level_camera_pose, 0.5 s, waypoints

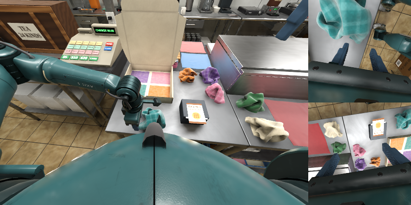R 331 78 244, 0 100 0, -100 0 0, 110. L -73 420 217, 0 100 0, -10 0 -100, 55. Base. Head 0 52. Camera 495, 0 79 62, 100 0 0
R583519311500600500400500500110 L482605304500600500490500400055 B500500500 E500500

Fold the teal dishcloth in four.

L483620305499600500490500401055 E499500
